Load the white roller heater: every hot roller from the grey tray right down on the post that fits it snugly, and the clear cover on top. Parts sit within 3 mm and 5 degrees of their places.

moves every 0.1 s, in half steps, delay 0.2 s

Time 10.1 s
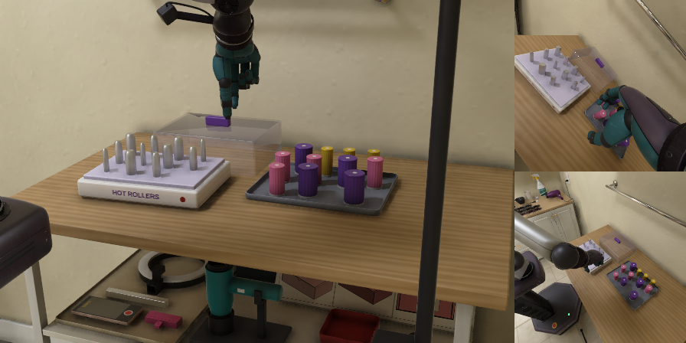C520 R489574528499600500499500600055t515514625i524584625m506583625r490540565l478539559e413490487

Ri500502500
hold
Rl501500500
hold
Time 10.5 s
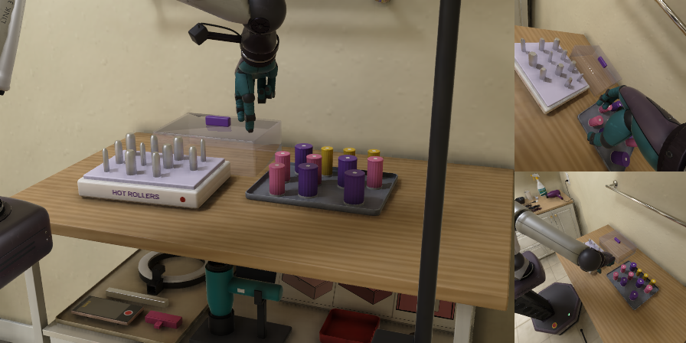C520 R496582538500600499487501599058t515510625i523583626m506583625r490540566l478539560e424497494

hold
hold
hold
R497496496
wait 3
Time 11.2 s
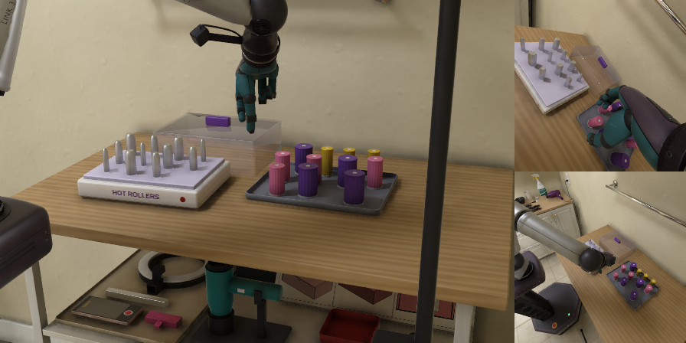C520 R496582538500600499487500599059t515510625i523583625m506583625r490540566l479539560e424496494

hold
R512512510500490500500t500504500i500498500m500498500
R525528523500480500500t501518498i500491499m500492499r500501498l500500498
R538544537500472500500t500507500i500497500m500497500r500500499l500500499
R543552542502470500500t501521496i499488499m500489498r500500498l500500498
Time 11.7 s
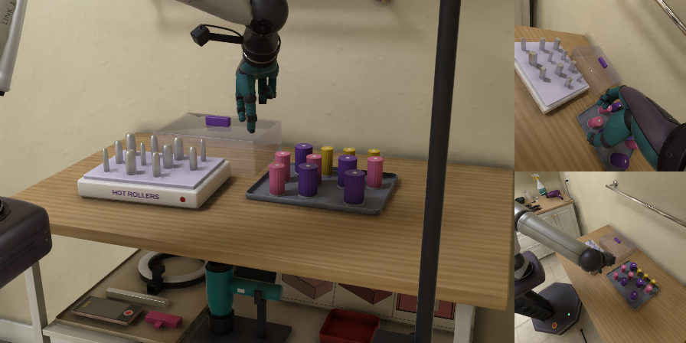C520 R497582539500600500485500599055t515512625i523582625m506582625r490540566l479539560e425497495

R542552545502470500500t499493501i500502501m500501501r500500501l500500501
R541550543502470500500
R541548541500468500500i501506500
R536546538500470500500t500495500
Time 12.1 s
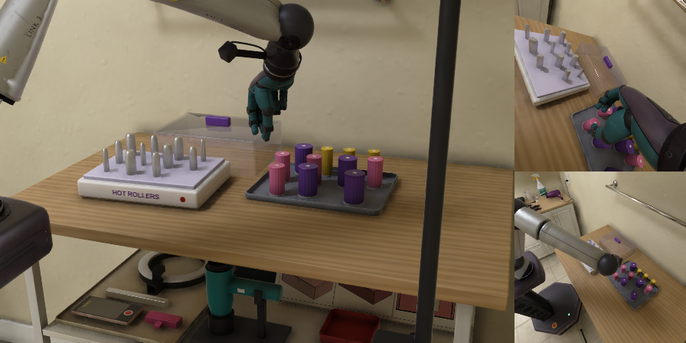C520 R504591545500600500469500595038t515523624i523576626m506576625r490540565l478539559e436505500

R526534527500478500500
hold
hold
hold
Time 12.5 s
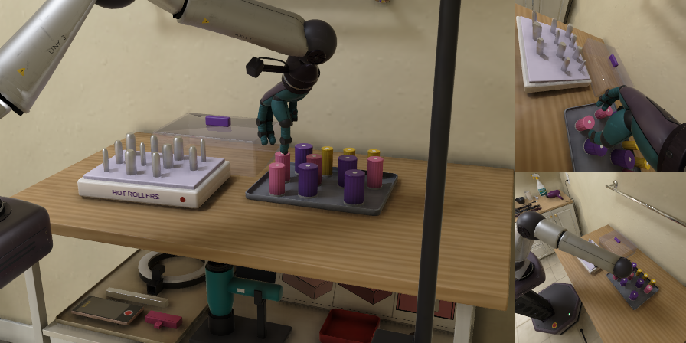C520 R510598551499600499455500589050t515515624i524579625m506579625r490540566l478539560e446515504

hold
R500516500
R500534500
R500550500
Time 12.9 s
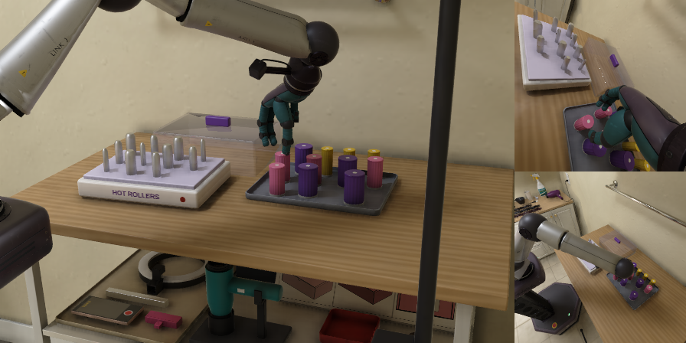C520 R510598552500600500454500589050t515514624i524580625m506579625r490540566l478539560e447517504

R498554500
R498554498
R498550498
R498536498
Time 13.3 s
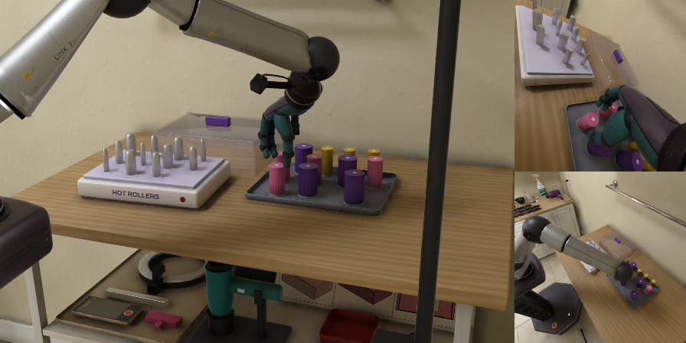C520 R510606552500600500454500589050t515514624i524580625m506579625r490540566l478539560e449519505

hold
hold
hold
hold
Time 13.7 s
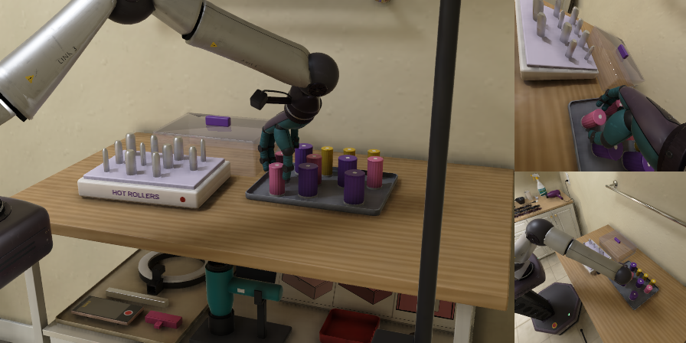C520 R510611552500600500454500589050t515514624i524580625m506579625r490540566l478539560e451521506

Rt500506500i500495500m500495500
hold
Ri500495500m500495500
Rt500504500i500495500m500495500
Rt500504500i500496500m500495500
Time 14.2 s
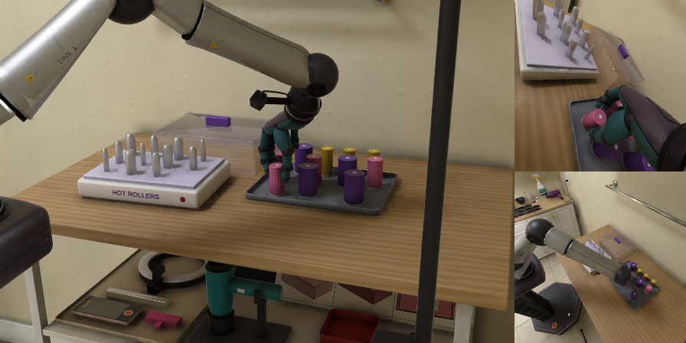C520 R510611552500600500454500589041t515519624i524575625m506575625r490540566l478539560e451521506

Rt500504500i500496500m500495500
Rt500504500i500496500m500495500
Rt500504500i500496500m500495500
Rt500505500i500496500m500495500
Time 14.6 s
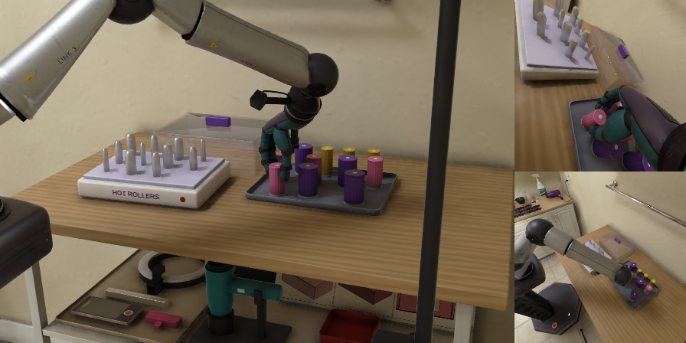C520 R510611552500600500454500589031t515523625i524570625m506569625r490540566l478539560e451521506

Rt500500499i500495500m500498500
Rt500505499i500498500m500498499
Rt501512497i499497499m500496498r500500497l501500498
Rt502518496i499495498m500494497
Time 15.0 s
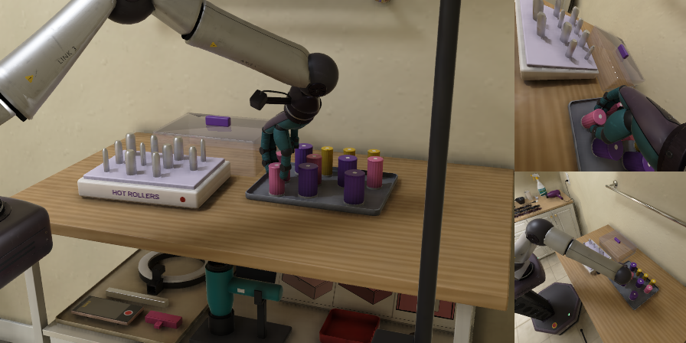C520 R510611552500600500454500589027t515524625i524566626m506565626r490540566l478539560e451521506

Rt501516496i499494498r500500497l501500497
Rt501515496i499491498m500492497r500500497
Rl501500498
Rt501515496r500500497l500500498
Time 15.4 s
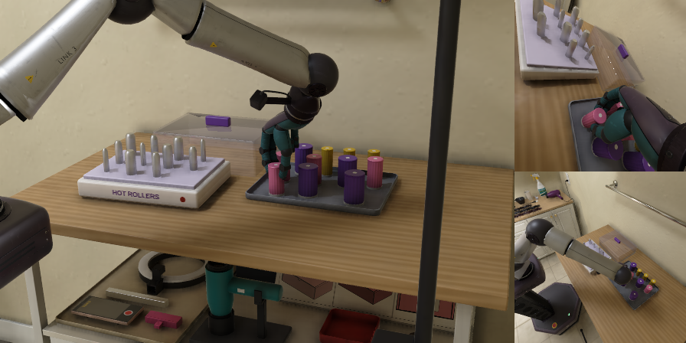C520 R510611552500600500454500589024t515527624i524567625m506565625r490540562l479539557e451521506

Rt501516496l500500498
Rr500501497l500500498
Rr500501497l500501498
Rl500501498
R498490498
R498474498r500501499l500501498e491490504
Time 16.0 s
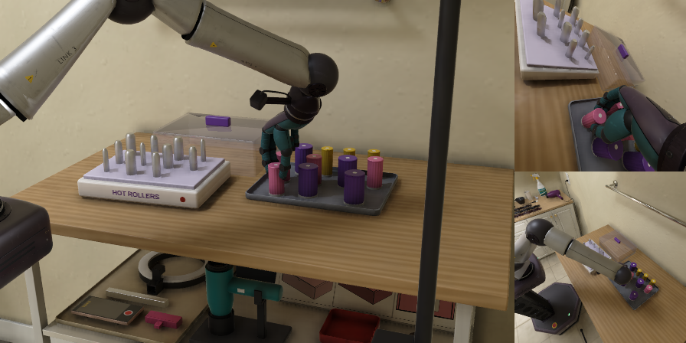C520 R510611552500600500454500589023t515527624i524567625m506564625r490541558l479540553e451521506

R494452499e482480502
R490430500e475470499
R480410502r499501499l500501500e466460493
R470394504
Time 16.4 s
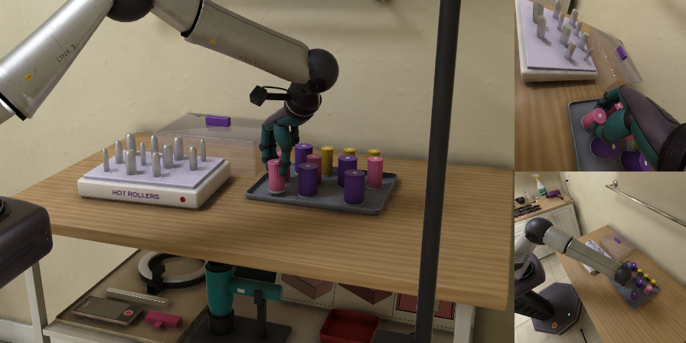C520 R510608552500600500454500589023t515527624i524567625m506564625r490541557l478541551e450520506

R453394508
R433402510
R411420514
R393442517
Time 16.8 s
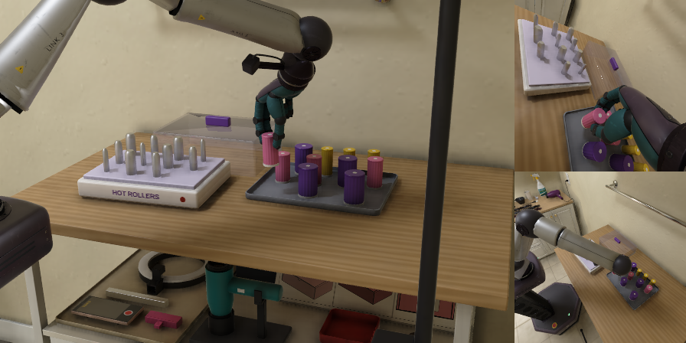C520 R506594552500600500454500589023t515527624i524567625m506564625r490542556l478542551e443513504

R382464520
R375482519
R377496517
R386504513
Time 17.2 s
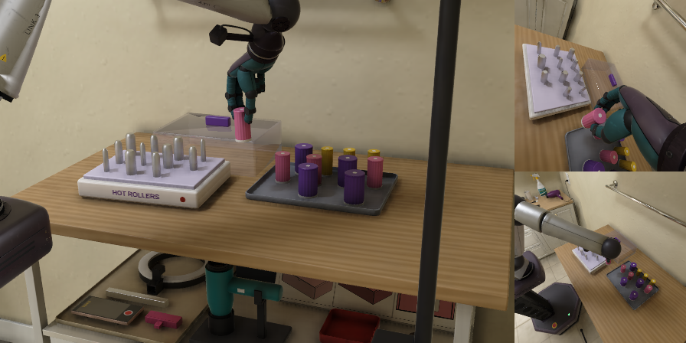C520 R491583555500600500454500589023t515527624i524567625m506564625r489542556l478542551e431502501

R406514509
R430522506e460482494
R454524503
hold
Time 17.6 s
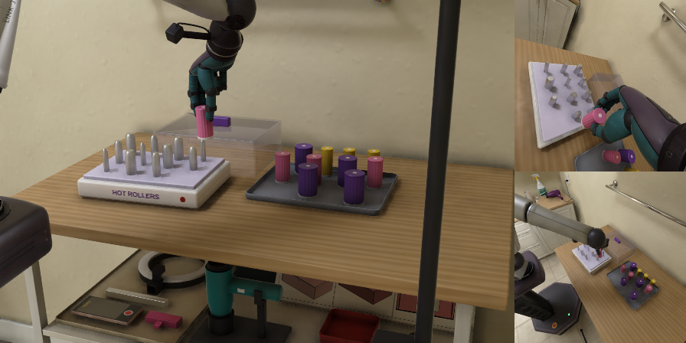C520 R473583558500600500454500589023t515527624i524567625m506564625r489542556l478542551e419495498

hold
hold
hold
hold
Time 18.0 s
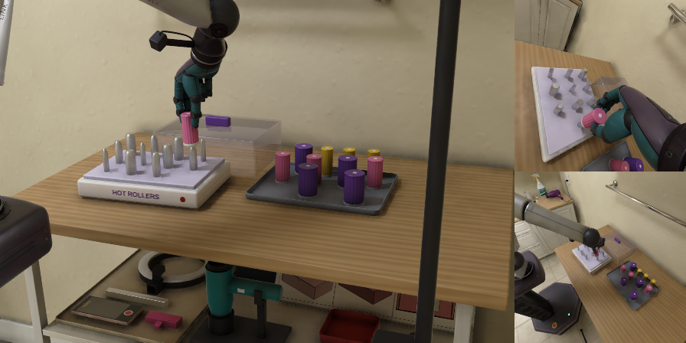C520 R468587559500600500454500589023t515527624i524567625m506564625r489542556l478542551e416494498

R502500500
R504502501501500504500
R507506503502500508500i498490497m500493498r500501500
R507508503
R504510501
R502510500
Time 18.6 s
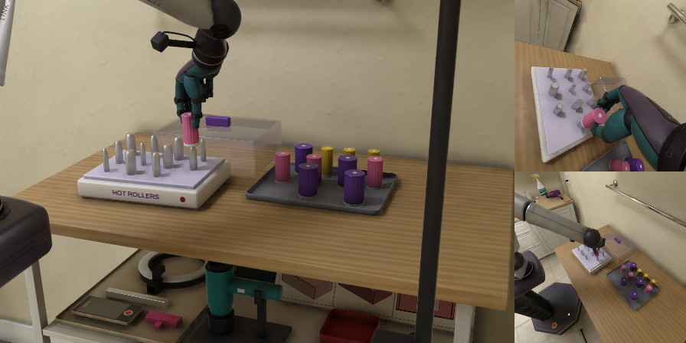C520 R468587559498600500454499589023t515527624i524567625m506565625r490543556l478542551e417495498

R500510498
R500510498
R500510498
R500510498
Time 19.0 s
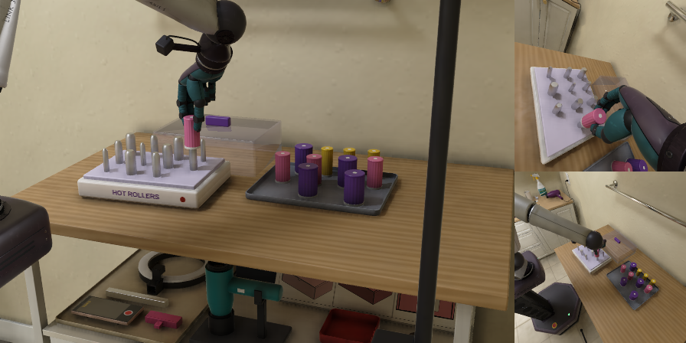C520 R469589560496600500454498589023t515527624i524567625m506564625r490543556l478542551e419496500

R500512498
R500512498
R500510498
R500506498
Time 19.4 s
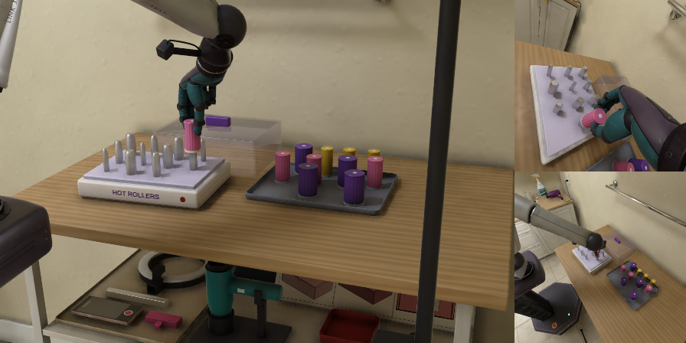C520 R469591560496600500454498589023t515527624i524567625m506564625r490543556l478542551e420496500

hold
hold
hold
R498500498
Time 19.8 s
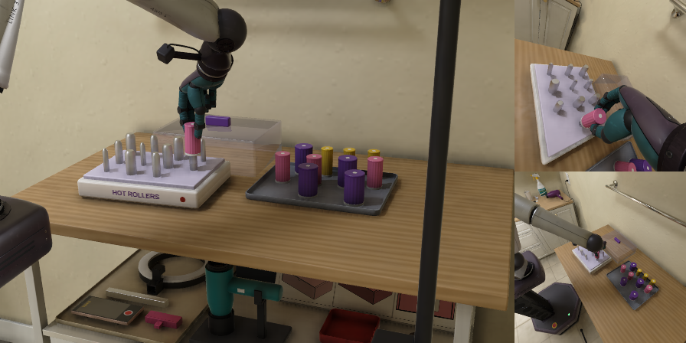C520 R469592560496600500454498589023t515527624i524567625m506564625r490543556l478542551e420497500

R495504497501500496500
R493510497500500492500
R493512497
R496512499
R498512498
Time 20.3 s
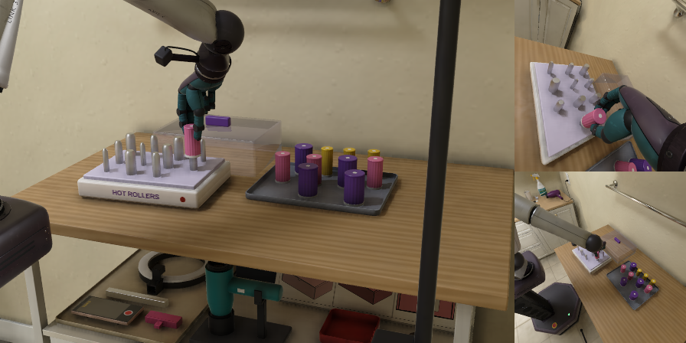C520 R468593559499600501454499589023t515527624i524567625m506564625r490543556l478542551e420496500

R498512498
R500512498
R500512498
R500512498
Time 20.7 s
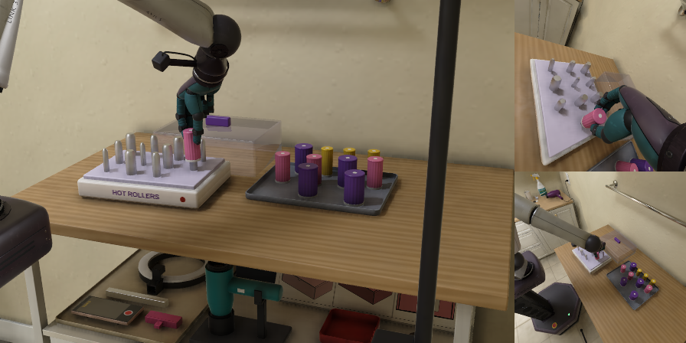C520 R468595559500600500454500589023t515527624i524567625m506564625r490543556l478542551e419496500

R499512496
R499512496
R499514496
R500514498
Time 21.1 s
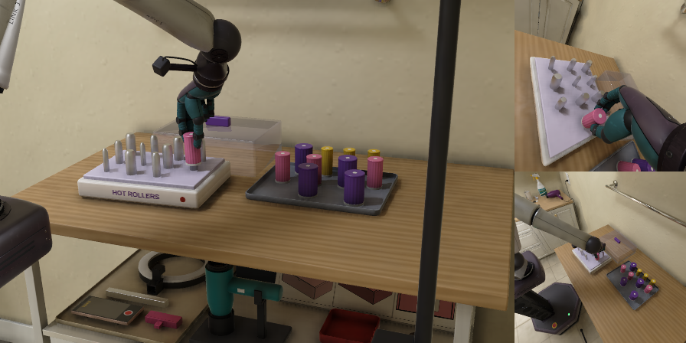C520 R468597559500600500454500589023t515527624i524567625m506564625r490543556l478542551e420497501

R500514498
R500512498
R500512498
R500512498
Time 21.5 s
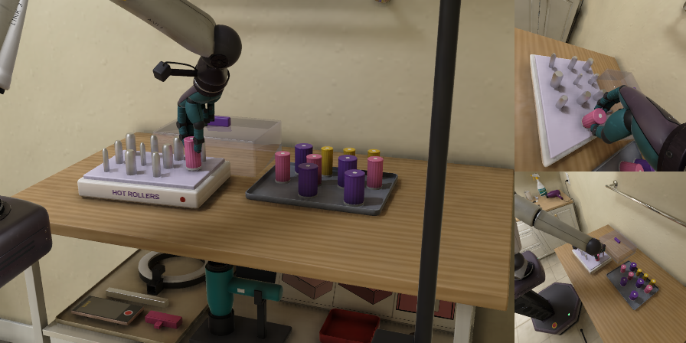C520 R468600559500600500454500589023t515527624i524567625m506564625r490543556l478542551e421497502

R500512498
R500498498
hold
hold
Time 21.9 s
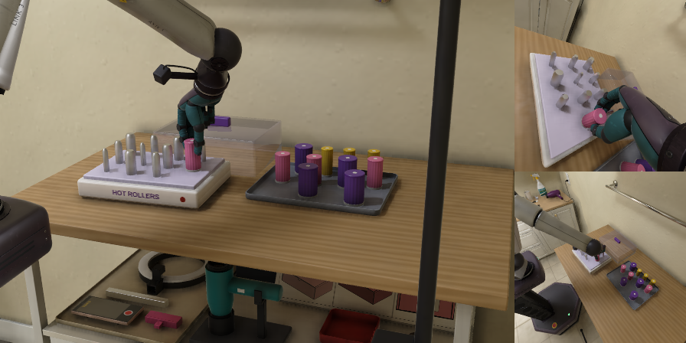C520 R468601559500600501454499589023t515527624i524567625m506564625r490543556l478542551e422498502

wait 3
Rt501513497i499493498m500495498
Rt500504499i500498499m500498499
Rt500499500i500501500m500501500
Rt500497500i500503500m500503500
Rt500495500i500505500m500505500
Rt500492500i500508500m500510500r500498503l501498503
Rt500494500i500505500m500508500r500499503l500499503
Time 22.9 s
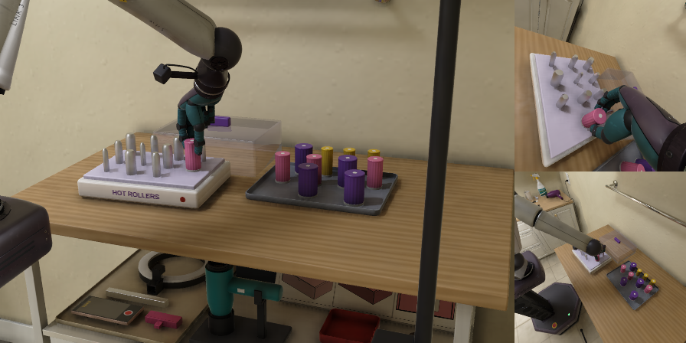C520 R468600559500600500454500589027t515525624i524569625m506566625r490543556l478542551e422498502

Rt500497500i500502500m500504500r500498506l500499504
Rr500500504
Ri500499500r500500504l501498504
Rr500500502
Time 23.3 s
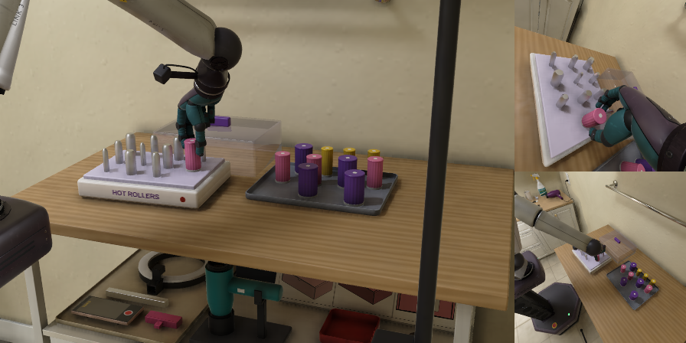C520 R468601559500600500454500589042t515519624i524575625m506575625r490541560l478541554e422498502

Rr500500502l501499503
Rr500500502
hold
Rr500499501
R500492498i500501500
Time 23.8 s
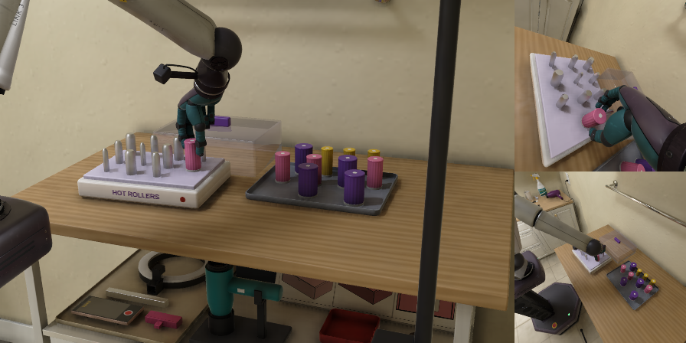C520 R468601559500600500454500589041t515518624i524575625m506575625r490541565l479539559e422498502

R500478498
R500456498
R498436498
R513426502500504500500
R541430510500508500500
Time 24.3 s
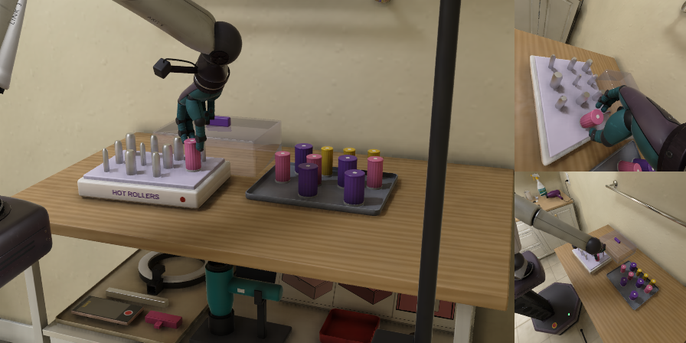C520 R468597559500600500454500589042t515518624i524575625m506575625r490540566l479539559e421497501

R571446516500512500500
R592468522500512500500
R603486526500512500500
R609498525500512500500
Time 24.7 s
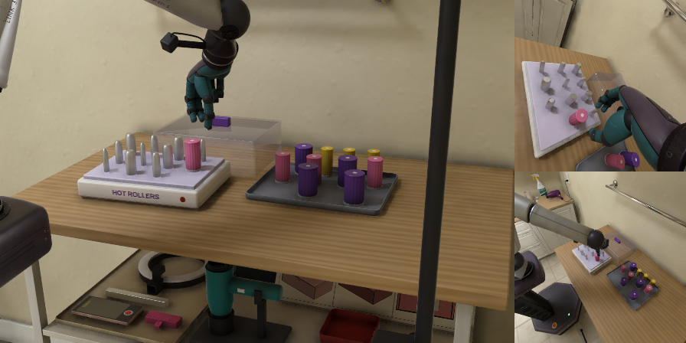C520 R475587561500600500458500591042t515518624i524575625m506575625r490540566l479539559e420496500

R611506526500514500500
R611512526500514500500
R609524525500514498500
R604538522500514498500
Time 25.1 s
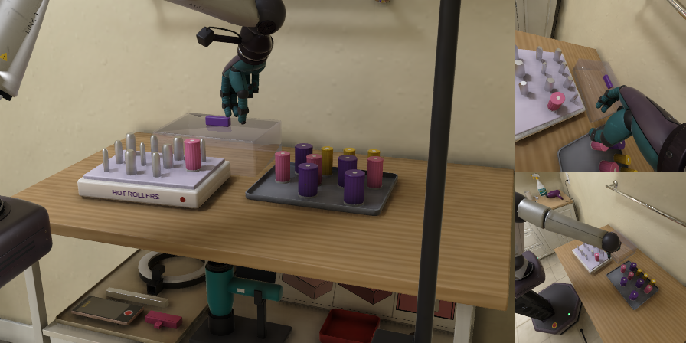C520 R492586565500600500464500593042t515518624i524575625m506575625r490540566l479539559e430503505

R589554519500514498500e563574530
R570566514502512500500e552566526
R545568511502508500500
R524562505
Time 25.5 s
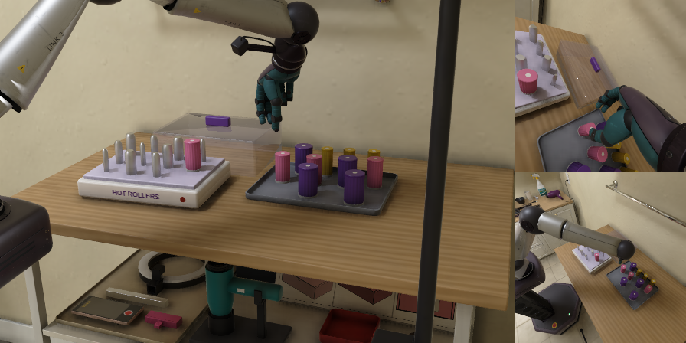C520 R509592569500600499472501596042t515518624i524575625m506575625r490540566l479539559e442514509

R511546502500504498500
R504526499500502498500
hold
R498502498
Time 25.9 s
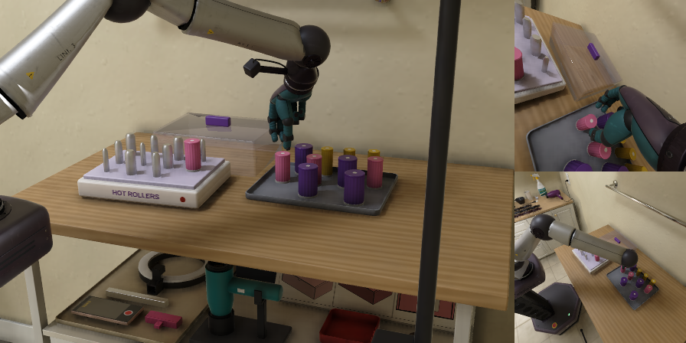C520 R513602570500600500475500597042t515518624i524575625m506575625r490540566l479539559e447522512

hold
hold
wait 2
R500514498
R500530498
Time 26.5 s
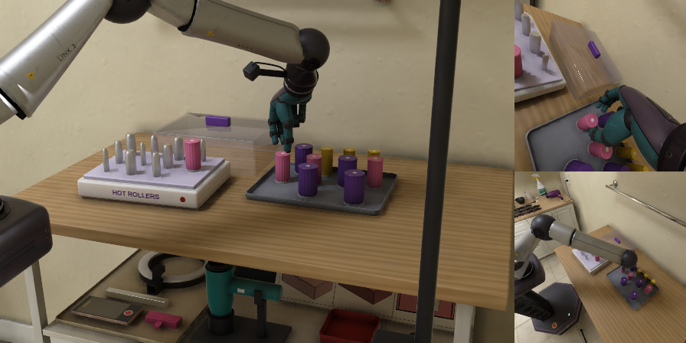C520 R514603570500600500475500597042t515518624i524575625m506575625r490540566l479539559e447522512

R502546498
R502546498
R502534498
hold
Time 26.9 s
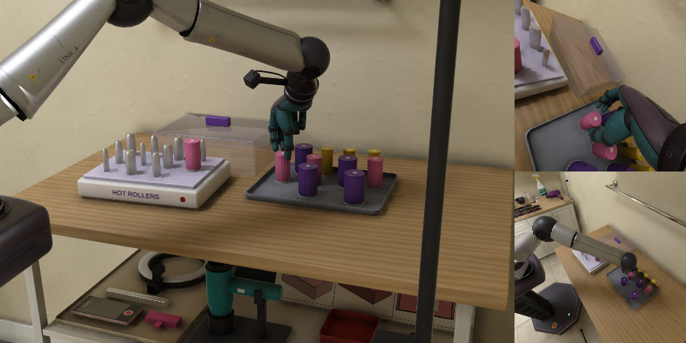C520 R514608570500600499475500597042t515518624i524575625m506575625r490540566l479539559e448523513

hold
hold
hold
Rt500505500i500496500m500495500
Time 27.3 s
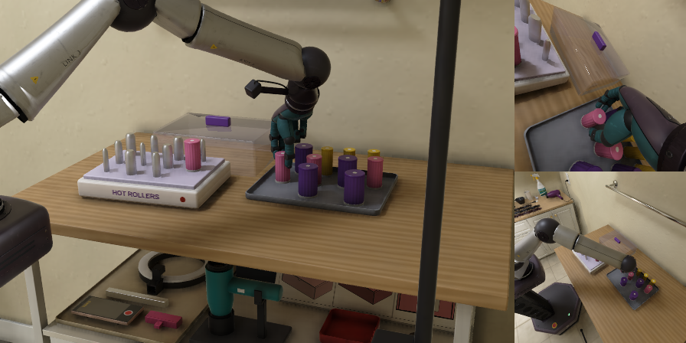C520 R514611570500600500475500597042t515518624i524575625m506575625r490540566l479539559e450525513

hold
Rt500505500i500496500m500495500
Rt500504500i500496500m500495500
Rt500504500i500496500m500495500
Rt500504500i500496500m500495500
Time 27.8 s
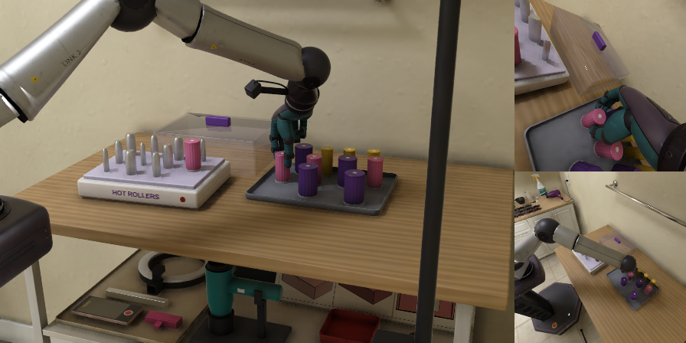C520 R514611570500600500475500597032t515524624i524571625m506570625r490540566l479539559e450525513

Rt500505500i500496500m500495500
Rt500499500i500501500m500495500
Rt500505499i499498500m500498499
Rt501512497i499495499m500496498r500500498l500500498
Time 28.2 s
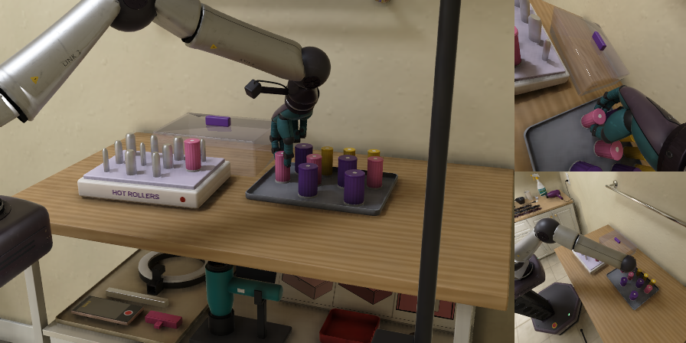C520 R514611570500600500475500597025t515526625i524568626m506564626r490540566l479539559e450525513

Rt502518495i499493498m500495497r500500497l501500497
Rt501513497i499494499r500500497
Rt501513497i499493499m500493498r500500497l501501497
Rr500500497
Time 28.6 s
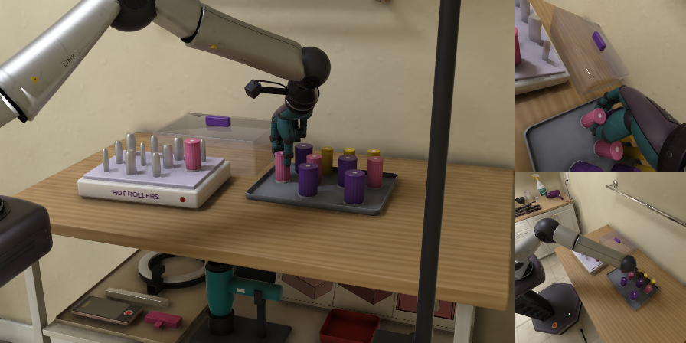C520 R514611570500600500475500597023t515528624i524568625m506564625r490540563l479539557e450525513

Rt501514497i499492498l500500498
Rt501514496m499493497r500501497l500500498
Rt501515496l500500498
Rr500501497l500501498
R498496498t501516496
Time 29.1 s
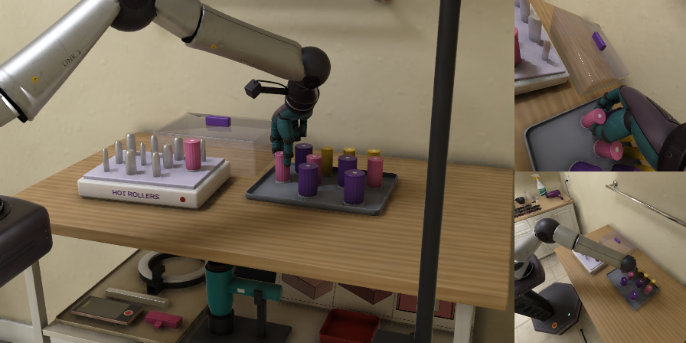C520 R514611570500600500475500597023t515527625i523567626m506563625r490541559l479540553e450525513

R498482498r500501498l500501499
R495462497l500501499
R493436497t502517495m500493497r500501499
R489416496
R483398495500496500500i499491497r500501499
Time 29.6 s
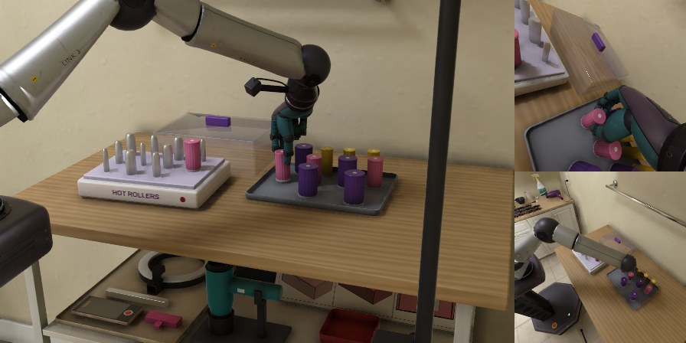C520 R514608570500600500475500597023t515527624i523567626m506563625r490542556l478541551e448523512

R476386495500492500500t502517495m500492497
R464380491500490500500e458452486
R448382484500490500500t502518495
R426396476500490500500
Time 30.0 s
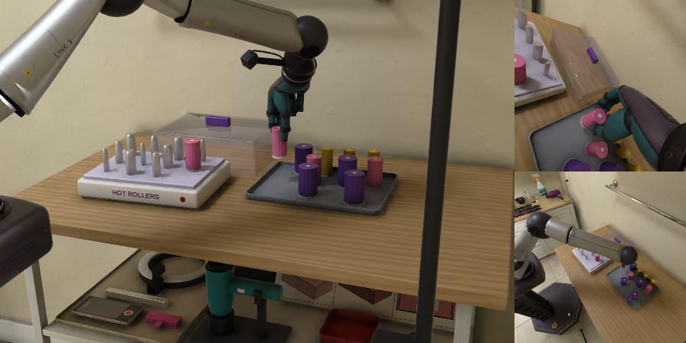C520 R512595569500600500473500596023t515528624i524567625m506564625r490543556l478541551e445518510

R407414472500488500500
R393440465500488500500
R384462460500488502500
R377480457500490502500
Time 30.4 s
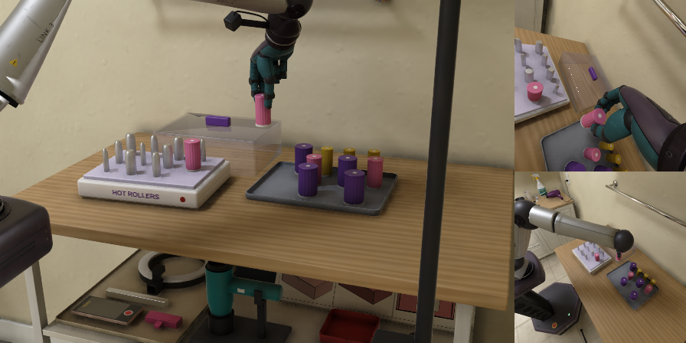C520 R502578567501600500468500595023t515528624i524567625m506564625r490543556l478541551e436508507

R375494456498490502500
R375502456498488500500
R375508456498488500500
R375518458500488500500
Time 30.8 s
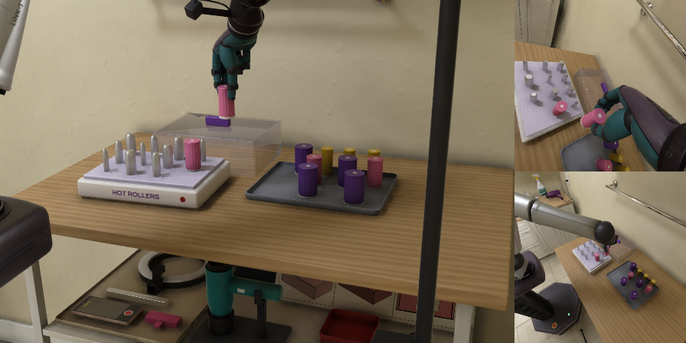C520 R484573561500600500462500593023t515528624i524567625m506564625r490543556l478541551e422497499

R378526459500490500500
R391538465500490500500
R408546470
R436552478
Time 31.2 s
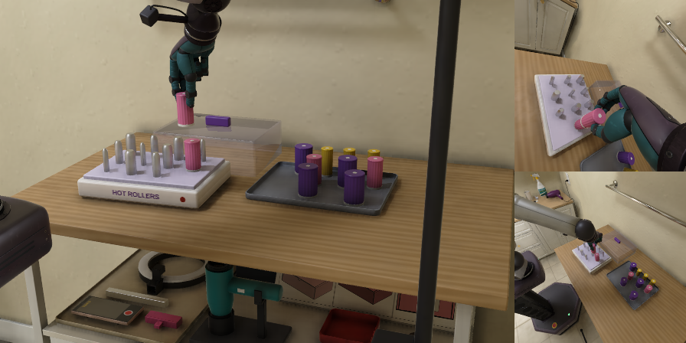C520 R464576554501600500457500590023t515528624i524567625m506564625r490543556l478541551e409490491

R460548486500498502500
R482534491
hold
hold
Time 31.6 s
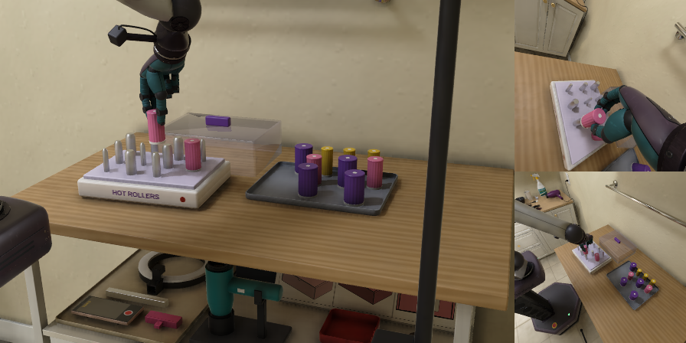C520 R452584551501600500454500589023t515528624i524567625m506564625r490543556l478541551e404488486

hold
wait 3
R502500500
hold
hold
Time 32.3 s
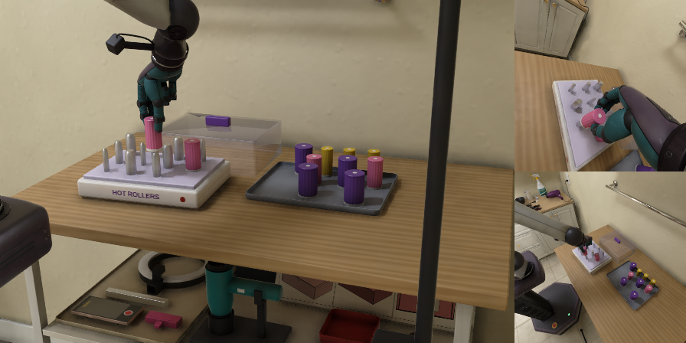C520 R451586550500600500454500589023t515528624i524567625m506564625r490543556l478541551e404488487

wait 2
R498502500
R498506500
R498510502498500502500
R500512500
